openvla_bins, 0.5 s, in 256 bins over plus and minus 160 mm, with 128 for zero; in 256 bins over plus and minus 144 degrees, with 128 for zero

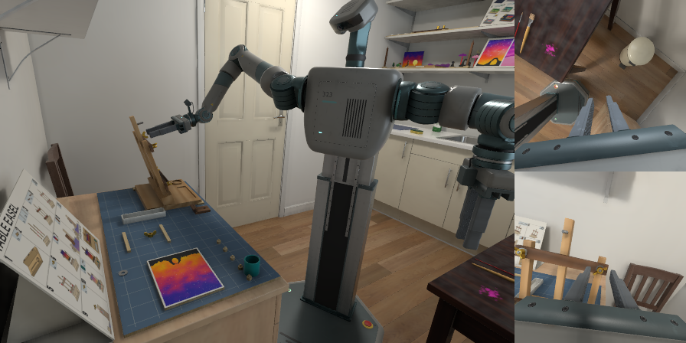R -470 -170 1258, -83 38 -40, -53 -36 77, 46. L 459 146 622, -5 95 31, -27 28 -92, 30. Base. Camera 1324, 5 -95 -31

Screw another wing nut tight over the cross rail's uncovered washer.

119 132 124 174 107 150 92 128 128 128 128 128 128 61 128 128 128
